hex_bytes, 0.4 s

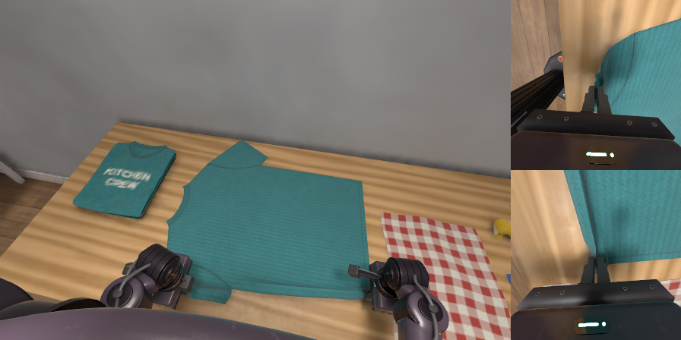R 323 748 140, 0 100 0, 21 0 98, 5. L -194 697 145, 0 100 0, 20 0 98, 5. Base. Head 12 52. Camera 1605, 0 78 62, 100 0 0

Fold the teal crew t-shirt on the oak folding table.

8068AB754800800800F1F8069FE5F7800800800F17800800800800800
